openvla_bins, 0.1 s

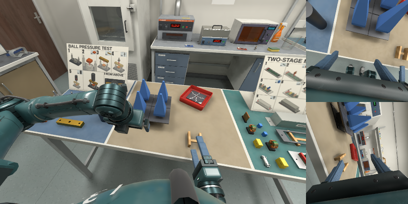R 161 165 453, 0 -64 77, 1 -77 -64, 80. L -79 90 459, 7 45 89, 98 12 -14, 108. Base. Camera 516, 0 -74 -67

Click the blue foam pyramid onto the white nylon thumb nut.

128 128 128 128 128 128 186 127 128 127 127 128 129 252 128 128 128
